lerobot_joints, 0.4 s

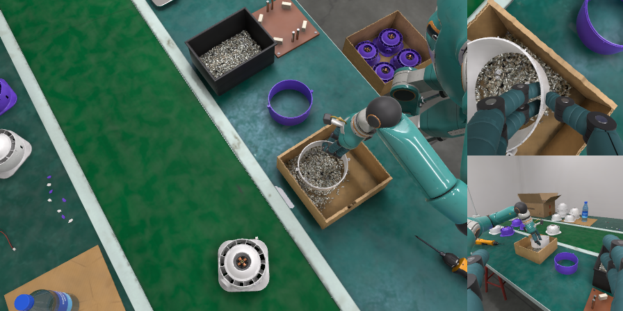R joints 57 52 22 139 113 -65 87, 353 -95 352, 13 99 -10, 99 -14 -1, 126, tips 0 -75 146, 12 74 147, -12 74 147. L joints -1 76 46 137 -98 92 -60, 369 400 97, 34 -4 -94, -11 -99 0, 0, tips 0 8 145, 12 -8 147, -12 -8 147. Torso joints 354. Camera 446 873 1146, 15 -34 -93, -97 -23 -7
{"right_j1.pos": 56.8, "right_j2.pos": 51.9, "right_j3.pos": 22.0, "right_j4.pos": 139.5, "right_j5.pos": 112.9, "right_j6.pos": -65.3, "right_j7.pos": 87.2, "right_grip.pos": 100, "right_thumb_x.pos": 0.0, "right_thumb_y.pos": -74.9, "right_thumb_z.pos": 145.6, "right_index_x.pos": 11.5, "right_index_y.pos": 73.6, "right_index_z.pos": 146.7, "right_middle_x.pos": -11.5, "right_middle_y.pos": 73.6, "right_middle_z.pos": 146.7, "left_j1.pos": -1.0, "left_j2.pos": 75.7, "left_j3.pos": 45.9, "left_j4.pos": 137.3, "left_j5.pos": -98.1, "left_j6.pos": 91.9, "left_j7.pos": -59.6, "left_grip.pos": 0, "left_thumb_x.pos": 0.0, "left_thumb_y.pos": 7.6, "left_thumb_z.pos": 144.7, "left_index_x.pos": 11.5, "left_index_y.pos": -8.2, "left_index_z.pos": 146.9, "left_middle_x.pos": -11.5, "left_middle_y.pos": -7.6, "left_middle_z.pos": 146.8, "t1.pos": 354.1}

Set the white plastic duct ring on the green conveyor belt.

{"right_j1.pos": 56.8, "right_j2.pos": 51.9, "right_j3.pos": 22.0, "right_j4.pos": 139.5, "right_j5.pos": 112.9, "right_j6.pos": -65.3, "right_j7.pos": 87.2, "right_grip.pos": 100, "right_thumb_x.pos": 0.0, "right_thumb_y.pos": -74.9, "right_thumb_z.pos": 145.6, "right_index_x.pos": 11.5, "right_index_y.pos": 73.6, "right_index_z.pos": 146.8, "right_middle_x.pos": -11.5, "right_middle_y.pos": 73.6, "right_middle_z.pos": 146.8, "left_j1.pos": 2.5, "left_j2.pos": 80.9, "left_j3.pos": 54.4, "left_j4.pos": 134.3, "left_j5.pos": -88.2, "left_j6.pos": 98.8, "left_j7.pos": -57.9, "left_grip.pos": 0, "left_thumb_x.pos": 0.0, "left_thumb_y.pos": -10.7, "left_thumb_z.pos": 135.0, "left_index_x.pos": 11.5, "left_index_y.pos": 7.7, "left_index_z.pos": 139.3, "left_middle_x.pos": -11.5, "left_middle_y.pos": 8.1, "left_middle_z.pos": 139.1, "t1.pos": 354.1}
